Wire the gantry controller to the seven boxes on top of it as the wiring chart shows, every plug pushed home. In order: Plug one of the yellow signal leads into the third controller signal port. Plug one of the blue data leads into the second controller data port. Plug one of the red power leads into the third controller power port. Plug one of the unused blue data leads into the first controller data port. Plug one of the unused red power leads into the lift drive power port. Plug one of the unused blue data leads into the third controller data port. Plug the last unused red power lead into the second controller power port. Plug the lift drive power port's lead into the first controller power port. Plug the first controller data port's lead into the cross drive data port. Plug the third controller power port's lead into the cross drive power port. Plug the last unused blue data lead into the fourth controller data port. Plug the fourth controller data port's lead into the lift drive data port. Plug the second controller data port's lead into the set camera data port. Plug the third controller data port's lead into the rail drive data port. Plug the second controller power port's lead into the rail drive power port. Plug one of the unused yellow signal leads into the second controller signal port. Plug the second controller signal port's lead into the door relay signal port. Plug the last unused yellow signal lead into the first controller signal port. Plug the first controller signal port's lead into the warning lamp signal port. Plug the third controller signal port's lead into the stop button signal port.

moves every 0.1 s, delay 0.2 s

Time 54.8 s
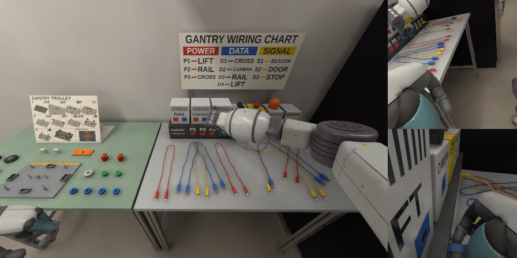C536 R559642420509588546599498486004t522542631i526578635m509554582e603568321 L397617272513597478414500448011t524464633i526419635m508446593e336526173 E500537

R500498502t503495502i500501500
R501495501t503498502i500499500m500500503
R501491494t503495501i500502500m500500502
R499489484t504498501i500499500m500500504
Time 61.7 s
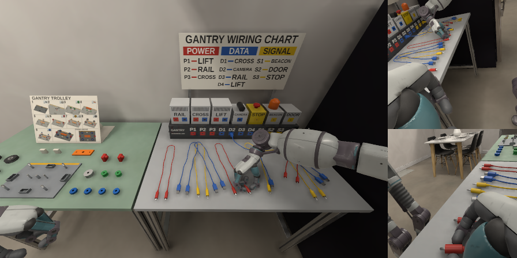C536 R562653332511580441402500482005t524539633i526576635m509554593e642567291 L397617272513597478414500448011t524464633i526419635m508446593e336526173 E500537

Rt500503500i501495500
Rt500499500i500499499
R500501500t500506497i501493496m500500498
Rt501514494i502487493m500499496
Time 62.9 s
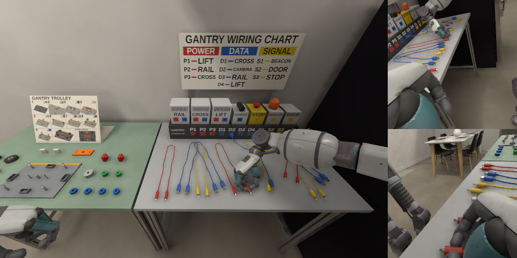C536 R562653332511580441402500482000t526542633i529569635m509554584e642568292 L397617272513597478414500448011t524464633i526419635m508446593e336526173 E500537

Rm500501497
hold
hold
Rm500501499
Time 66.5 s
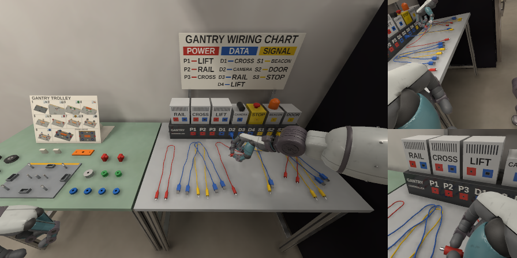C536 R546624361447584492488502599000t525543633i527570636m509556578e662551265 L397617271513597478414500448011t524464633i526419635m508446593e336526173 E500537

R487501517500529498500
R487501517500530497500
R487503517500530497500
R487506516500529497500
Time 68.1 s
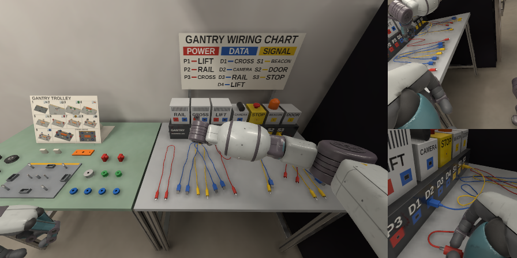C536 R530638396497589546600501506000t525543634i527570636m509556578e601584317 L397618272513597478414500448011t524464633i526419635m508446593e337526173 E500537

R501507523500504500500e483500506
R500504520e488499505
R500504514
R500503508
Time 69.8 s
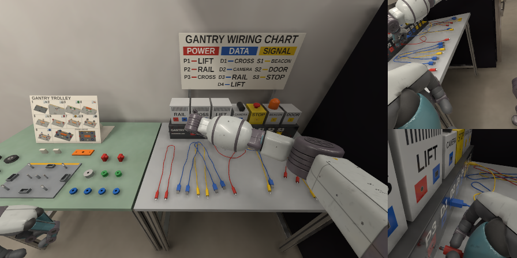C536 R529642413499589545600500502000t526543634i527570636m509556578e592583321 L397617272513597478414500448011t524464633i526419635m508446593e336526173 E500537

R499500506
R500500505
Ri502489493
Rt502512494i503487492
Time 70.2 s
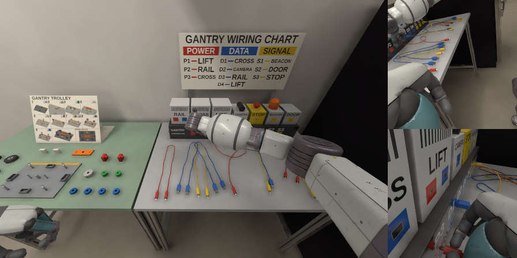C536 R529641416499589545600500503000t526543634i527570636m509556578e591583322 L397617272513597478414500448011t524464633i526419635m508446593e336526173 E500537

Rt502514493i503486491
Rt502515492i503484490
Rt502517491i503482488
R498499503t501519490i503481488
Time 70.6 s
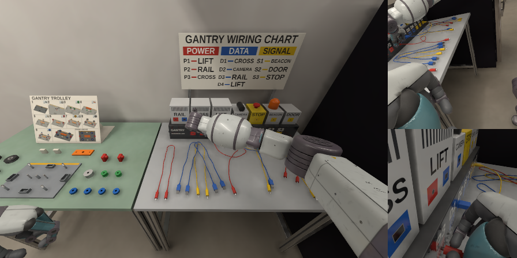C536 R529641416499589545600500503000t525543634i527570636m509556578e591583322 L397617272513597478414500448011t524464633i526419635m508446593e336526173 E500537

R497499505
R497500506
R497500508
R497500509
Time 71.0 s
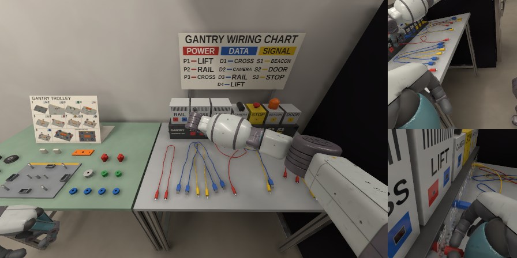C536 R529641417499589545600500503000t524544634i528570637m509556578e590583322 L397617272513597478414500448011t524464633i526419635m508446593e336526173 E500537

R498500509
R498500509
R498499510
R498499510
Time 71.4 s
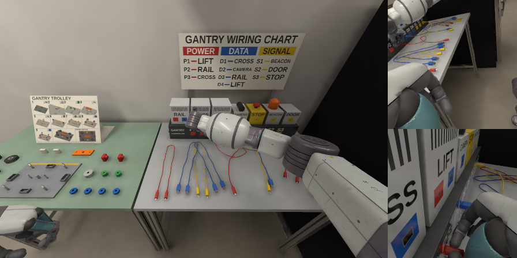C536 R529641419499589545600500503000t522544633i528570637m509556578e589583322 L397617272513597478414500448011t524464633i526419635m508446593e336526173 E500537

hold
hold
R498500507t503510495i502488494
R498499506t500501500i500499500
Rt500499500i500501500
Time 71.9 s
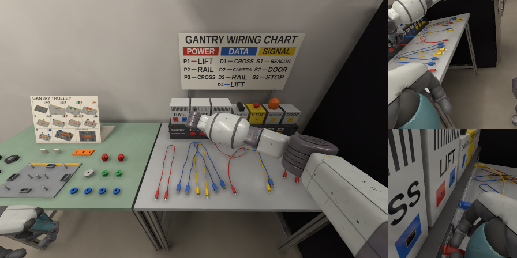C536 R529641420499589545600500503000t521544633i527571637m509556578e588583323 L397617272513597478414500448011t524464633i526419635m508446593e336526174 E500537

R499500505
Rt500498500i500501500
R500500505t500498500
Rt500495500i500504500
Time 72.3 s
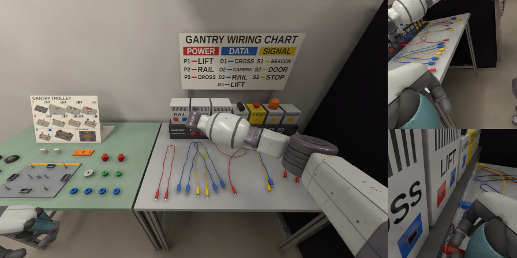C536 R529641419499589545600500503001t521543633i527573637m509556578e589583323 L397617272513597478414500448011t524464633i526419635m508446593e337526173 E500537

Rt502493500i500509499m500499506
Rt503495500i500509498m500498509
Rt503498500i500508499m500499510
Ri500506500m500500507
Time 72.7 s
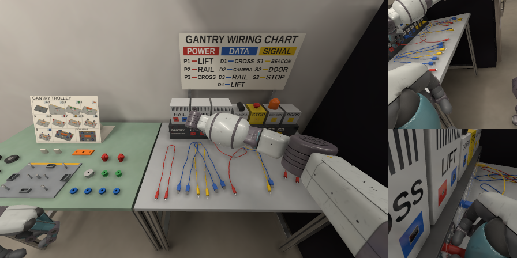C536 R528641419498589545600500503008t522538633i526576635m509555581e588583323 L397617272513597478414500448011t524464633i526419635m508446593e337526173 E500537

R502496502t501501500m500500506
R503493498t501500500i499504501
R502490489i499503501
R501489477t500498500e515496496
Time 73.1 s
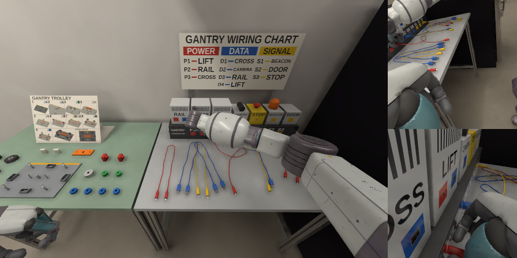C536 R529640419498589546600500503011t524537633i526583634m509554592e589582322 L397617272513597478414500448011t524464633i526419635m508446593e336526173 E500537

R500489466499498500500i500499501e522497493
R501488460500494500500t500497500e529498489
R503487459499484500500i500498500e541494483
R504483463499474500500e552486478
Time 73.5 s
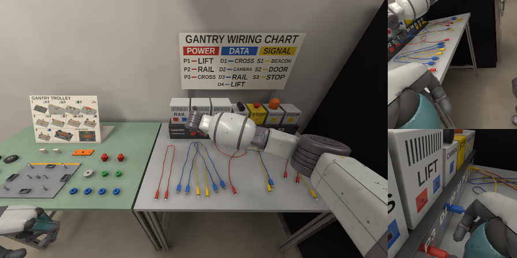C536 R529635406497589546600500507013t524535633i526583635m509554593e598581319 L397617271513597478414500448011t524464633i526419635m508446593e337526173 E500537

R504481469499469500500e555481476
R503482474499467500500e552480474
R502483479500467500500e550480471
R502484482500467501500e548481468
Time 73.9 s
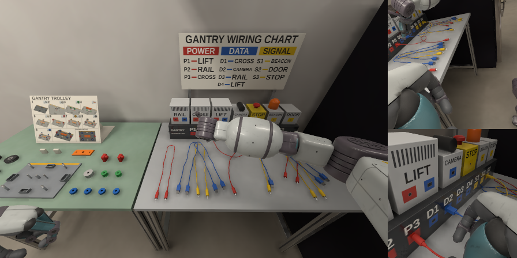C536 R529629394482589541591499541014t524534633i526582635m509554593e614577313 L397617271513597478414500448011t524464633i526419635m508446593e336526173 E500537

R502489483499466501500e544483467
R503491484499466501500e541483466
R503492486500466502500e537484466
R503493487500467502500e533484468
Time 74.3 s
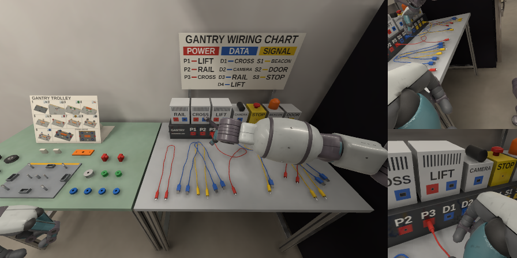C536 R529623386466590528562499578014t524534633i526582635m509554593e633569301 L397617272513597478414500448011t524464633i526419635m508446593e336526173 E500537

R502495489499467502500e527483473
R501496490499466502500
R501498490499467502500
R501498490500468502500
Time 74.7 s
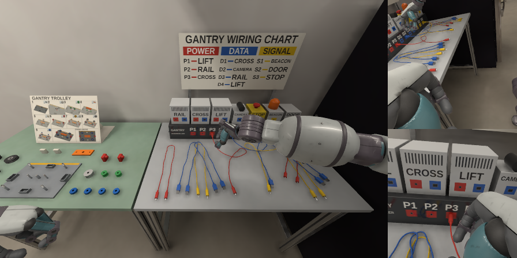C536 R529621379456590505513501599014t524534633i526582635m509554593e647561288 L397617272513597478414500448011t524464633i526419635m508446593e336526173 E500537

R501500492500471502500e506479496
R501500494500473501500
R501501494499474501500
R500503493499474501500
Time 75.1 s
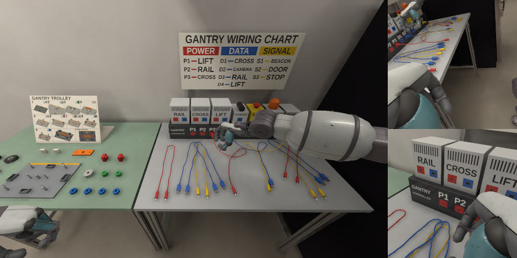C536 R530621375457589487471500596014t524534633i526582635m509554593e650554286 L397617272513597478414500448011t524464633i526419635m508446593e336526173 E500537

R499504493499474501500e493515507
R499506491499472501500
R499507489499469501500
R498509488499467501500
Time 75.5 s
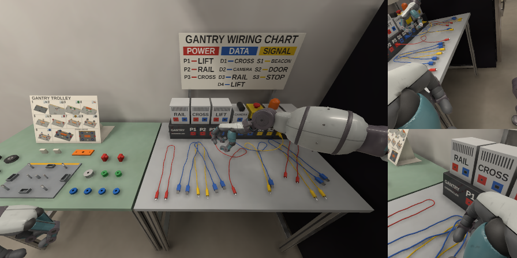C536 R530623371465589471437501578014t524534633i526582635m509554593e647558288 L397617272513597478414500448011t524464633i526419635m508446593e336526173 E500537

R498512487499467501500
R497516486499467501500e476517522
R497518485499467500500e473513525
R497519484499466500500e470511526
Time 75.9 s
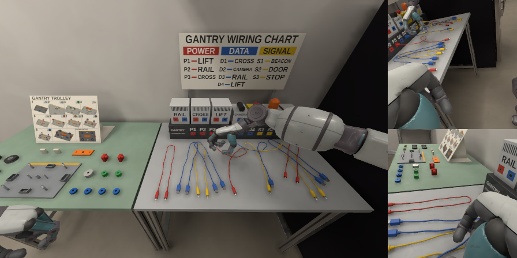C536 R530628364481589458409500541014t524534633i526582635m509554593e639566296 L397617272513597478414500448011t524464633i526419635m508446593e336526173 E500537

R497521483498467500500e469512525
R499524483499469499500e470512522
R501529484499472499500e473513518
R502523487499479499500
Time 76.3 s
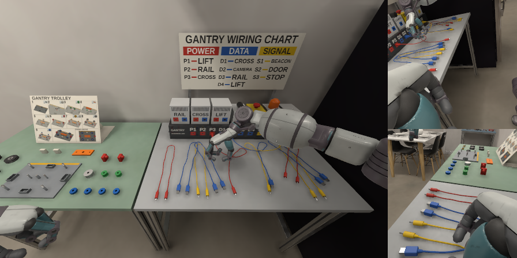C536 R530635358499588453400499501014t524534633i526582635m509554593e630570303 L397617272513597478414500448011t524464633i526419635m508446593e336526173 E500537

R502516490499487499500
R501507495500494499500
R500503498
hold
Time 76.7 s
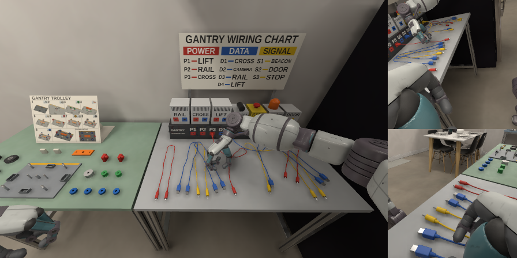C536 R532644353512588455403500474014t524534633i526582635m509554593e622575308 L397618272513597478414500448011t524464633i526419635m508446593e336526173 E500537

hold
hold
hold
R501500494
R502500487
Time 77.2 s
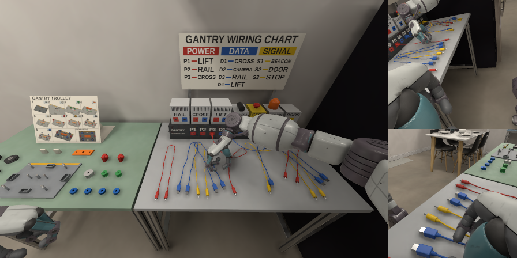C536 R531644353513588455403500474014t524534633i526582635m509554593e622574308 L397618272513597478414500448011t524464633i526419635m508446593e336526173 E500537

R504503479
R505506473e517500486
R506512475e515502487
R506516483500500501500e510505490
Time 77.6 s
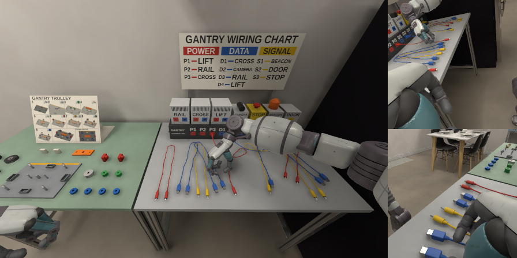C536 R533644347513588455403501474014t524534633i526582635m509554593e625575305 L397618272513597478414500448011t524464633i526419635m508446593e336526173 E500537

R507516492
R510511500
R511508503
R510508503
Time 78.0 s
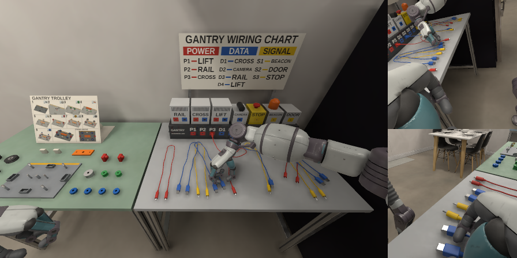C536 R536651341512588455403500474014t524534633i526582635m509554593e630577300 L397617272513597478414500448011t524464633i526419635m508446593e336526173 E500537

R505506501
R501505500
R500503500
hold
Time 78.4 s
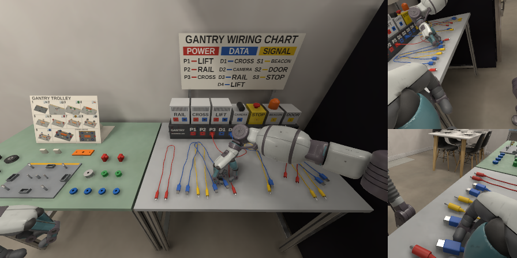C536 R538653342512588455403500474014t525534633i526582635m509554593e631578300 L397617272513597478414500448011t524464633i526419635m508446593e336526173 E500537

Rt499500501
hold
Rt499501501i500499500
Rt499504500i501495500
hold
Ri500495500
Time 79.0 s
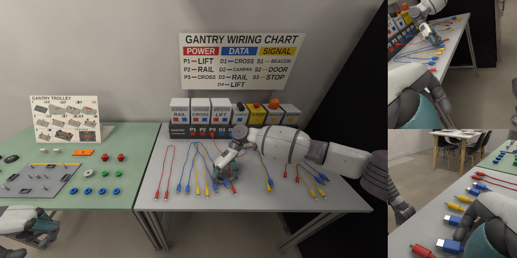C536 R539653342512588455403500474012t525535633i526581635m509554593e631578300 L397618272513597478414500448011t524464633i526419635m508446593e336526173 E500537

R499501500t499498500i500495500
Rt499497501i500495500
Ri501495500
Ri501495500
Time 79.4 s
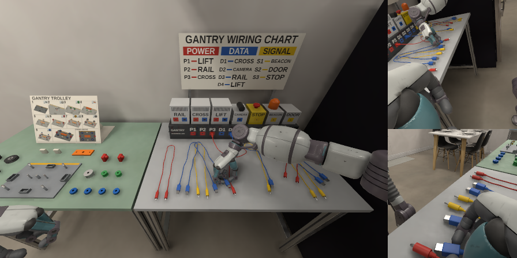C536 R539653342512588455403500474008t525536632i527575635m509554593e631578300 L397617272513597478414500448011t524464633i526419635m508446593e336526173 E500537

Ri501495500
Ri500495500
Rt499503499i500497498
Rt500511497i502491495m500500497
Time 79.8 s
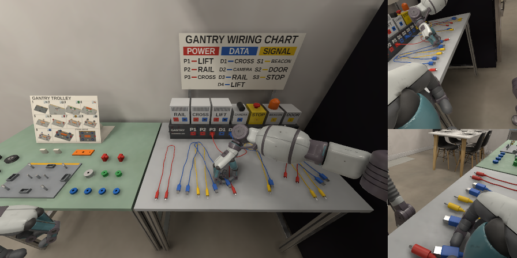C536 R538653342512588455403500474007t525535633i527570636m509554593e631578300 L397617272513597478414500448011t524464633i526419635m508446593e336526173 E500537

R501502499t501518493i503485490m500499496
Rt501519493i503483490
Rt501519492i503482489m500500496
R499501500m500500496
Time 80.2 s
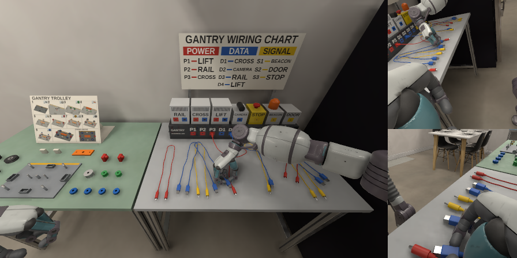C536 R539653342512588455403500474004t525538632i529569635m509554590e631578300 L397617272513597478414500448011t524464633i526419635m508446593e336526173 E500537

Rt501519492i502481489m500500496
Rm500500496
R500502500
Rt502520491m500500496
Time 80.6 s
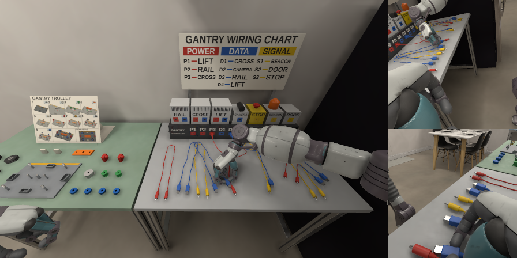C536 R539653342512588455403500474003t525538633i528569636m509554584e631578300 L397618272513597478414500448011t524464633i526419635m508446593e336526173 E500537

hold
Rm500501497
hold
hold
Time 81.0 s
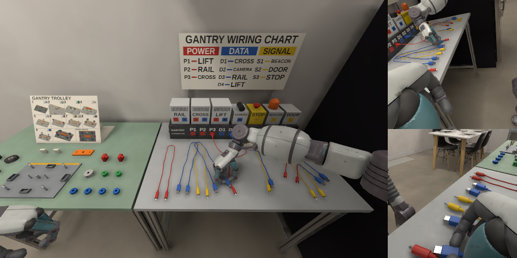C536 R539653342512588455403500474004t525538633i528569636m509554580e631578300 L397618272513597478414500448011t524464633i526419635m508446593e336526173 E500537

R500497500i503480488m500501499
R500493500
R500488500
R500486499
R500485501500504499500
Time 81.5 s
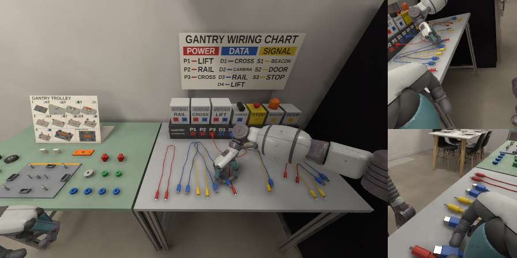C536 R539651342512588455403500474004t525538633i528569637m509555579e631577299 L397617272513597478414500448011t524464633i526419635m508446593e336526173 E500537

R501484504500510498500
R503478508500518497500
R503473510500524496500e521481485
R503473511500527496500e523479482
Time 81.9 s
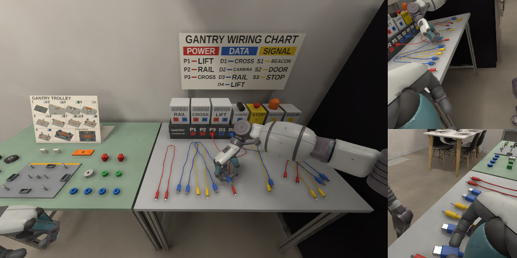C536 R539645342511588454402502480004t525538633i528569637m509556579e634575298 L397617272513597478414500448011t524464633i526419635m508446593e337526173 E500537

R503477511500528496500e522482481
R504481513500529497500e521485480
R504485514500529497500
R504487514500529497500
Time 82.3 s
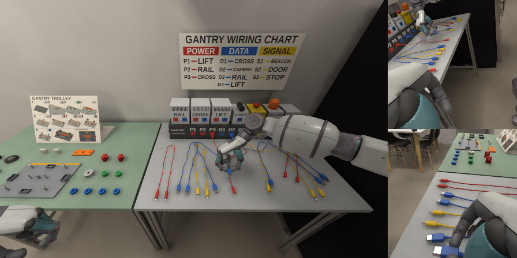C536 R539634347497588452403509522004t525538633i528569637m509556579e644565290 L397618272513597478414500448011t524464633i526419635m508446593e336526173 E500537

R504490514500529498500
R504490514499529498500
R504491513499529498500e513487484
R504493512500528498500e512486485
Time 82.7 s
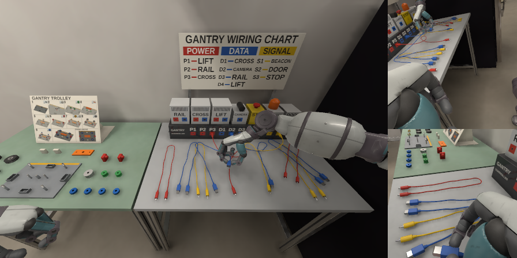C536 R540629353484588455418513555004t525538633i528569637m509556579e649562284 L397617272513597478414500448011t524464633i526419635m508446593e336526173 E500537

R504494512500528499500e510486487
R504495512499529499500
R504495513500529499500
R504497513500529498500
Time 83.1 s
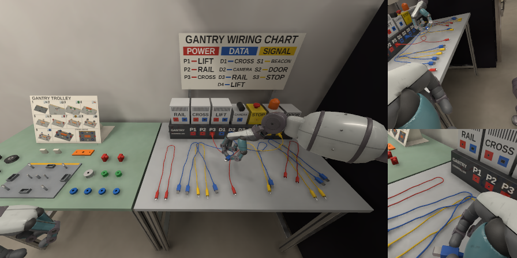C536 R541625359467587465451516586004t525538633i528569637m509556579e655555278 L397618272513597478414500448011t524464633i526419635m508446593e336526173 E500537

R504499513500529498500
R503500512500529499500
R502501511500529499500e498502503
R501502511501529499500e495503508
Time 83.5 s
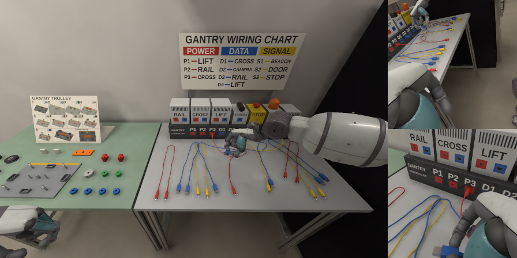C536 R542624365457588480491518598004t525538633i528569637m509556579e656555276 L397618272513597478414500448011t524464633i526419635m508446593e336526173 E500537

R501502512502529498500
R502504511502529498500
R503504512502529498500
R503506512502529497500e484508522
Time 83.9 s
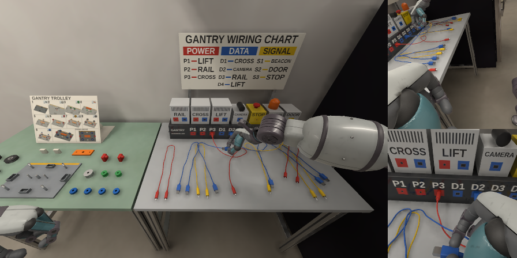C536 R543624371453588500532517593004t525538633i528569637m509556579e653557280 L397617271513597478414500448011t524464633i526419635m508446593e336526173 E500537

R502507513502529497500
R500507513503529496500
R499510512502528495500
R499510512502528494500e466513535
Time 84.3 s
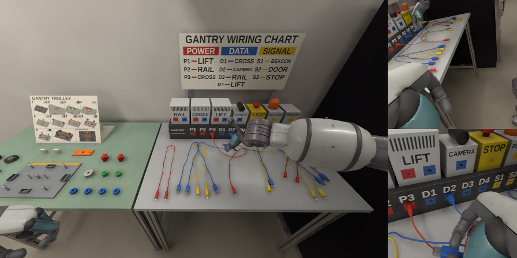C536 R545626377459589521567514573004t525538633i528569637m509556579e646561289 L397617272513597478414500448011t524464633i526419635m508446593e336526173 E500537

R499510512502529494500e463512536
R499511512502529494500e460514535
R499513514501529494500e457516533
R499515519500529494500e453517532
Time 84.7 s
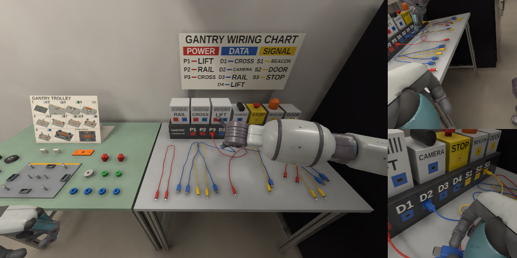C536 R545630383476590537591508540004t525538633i528569637m509556579e632567302 L397617272513597478414500448011t524464633i526419635m508446593e336526173 E500537

R498516523500528494500e451518530
R497519527499523495500e456517525
R497518529499517497500e462513520
R499515529500511499500e471509514
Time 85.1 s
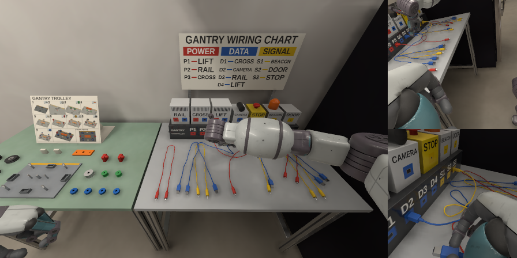C536 R546636391498590543600501501004t525538633i528569637m509556579e614574314 L397618272513597478414500448011t524464633i526419635m508446593e336526173 E500537

R500511526501507499500e478505510
R501508523
R500505520500501500500
R500502514
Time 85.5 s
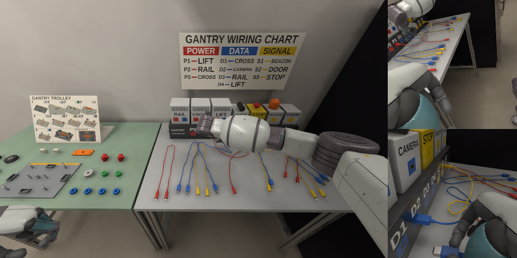C536 R546642403506591542599500486004t525538633i528569637m509556579e603576319 L397617272513597478414500448011t524464633i526419635m508446593e336526173 E500537

R499501508
R500500504
hold
hold
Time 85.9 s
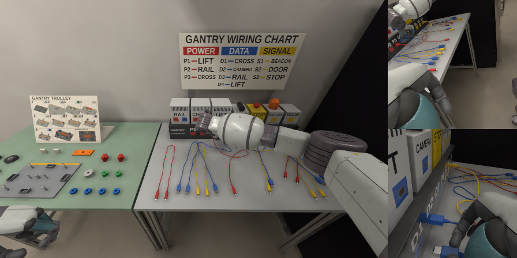C536 R546643408506591542599500486004t525538633i528569637m509556579e601576319 L397617272513597478414500448011t524464633i526419635m508446593e336526173 E500537

hold
R500500503502500498500
R499499506503500497500
R498498507503500497500
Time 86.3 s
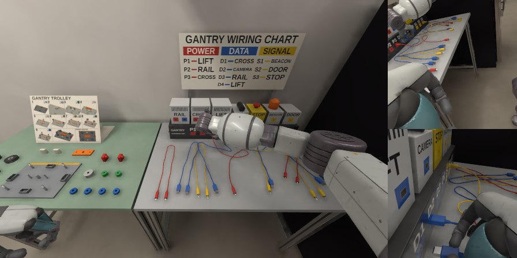C536 R546643409507590543599499486004t525538633i528569637m509556579e601576320 L397617272513597478414500448011t524464633i526419635m508446593e336526173 E500537

R498498507502500498500
R499499506
R500499506501500499500
R501499507
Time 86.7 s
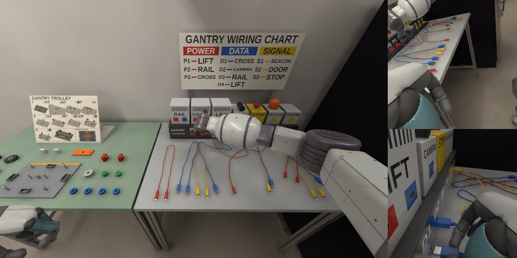C536 R545642412510589545599497486004t525538633i528569637m509556579e598576321 L397617272513597478414500448011t524464633i526419635m508446593e336526173 E500537

R501499507
Re498496502
hold
R500500501
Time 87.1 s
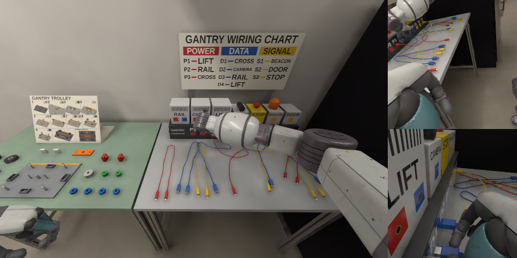C536 R546642414510588546599496486004t524538633i528569637m509556579e597576321 L397617272513597478414500448011t524464633i526419635m508446593e336526173 E500537

hold
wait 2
R499500503
R499500505
R499500507
